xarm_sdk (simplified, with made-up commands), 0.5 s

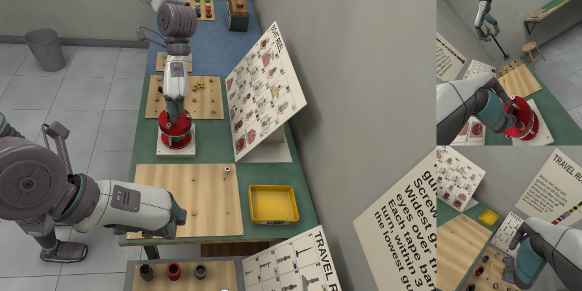R 572 -404 229, 1 0 -100, 100 -1 1, 10, tips 24 37 133, 26 79 135, 9 55 92. L 605 -6 131, 0 0 -100, -9 100 0, 11, tips 21 -37 153, 23 -81 155, 9 -55 79. Base. Camera 643 -603 728, 11 62 -78, 99 -7 8
right.set_servo_cartesian([572.0, -404.4, 228.6, 179.6, 0.1, 89.4])
right.set_gripper_position(71)
right.move_thumb(24.2, 36.7, 132.7)
right.move_index(26.0, 79.4, 135.1)
right.move_middle(9.0, 54.7, 92.3)
left.set_servo_cartesian([604.9, -6.1, 130.6, -180.0, -0.1, -175.0])
left.set_gripper_position(76)
left.move_thumb(21.3, -36.9, 153.0)
left.move_index(23.4, -80.7, 155.0)
left.move_middle(8.7, -55.1, 79.0)
base.move(0.0, 0.0, 0.0)

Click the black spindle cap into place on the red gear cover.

right.set_servo_cartesian([572.0, -404.3, 228.6, 179.6, 0.1, 89.4])
right.set_gripper_position(74)
right.move_thumb(24.2, 36.7, 132.8)
right.move_index(25.5, 79.1, 134.9)
right.move_middle(8.9, 54.7, 92.5)
left.set_servo_cartesian([604.7, -7.1, 139.7, -180.0, -0.1, -175.0])
left.set_gripper_position(91)
left.move_thumb(21.4, -35.2, 153.0)
left.move_index(23.3, -81.2, 155.0)
left.move_middle(8.8, -54.1, 91.3)
base.move(0.1, 0.0, 0.0)
